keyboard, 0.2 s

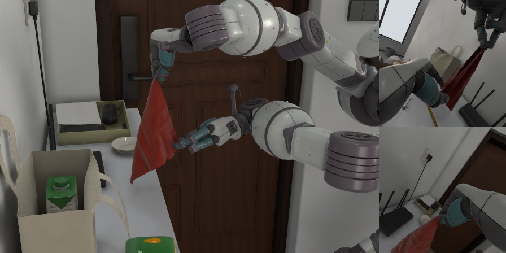R -73 388 1322, -20 91 37, -44 -42 79, 0, tips 21 49 154, 25 66 156, 9 56 78. L -17 585 1326, -93 37 -4, 4 21 98, 12, tips 21 -35 154, 23 -81 155, 9 -54 93. Camera 1679, 1 37 93, 100 -1 0

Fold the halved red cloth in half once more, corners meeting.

L> a1
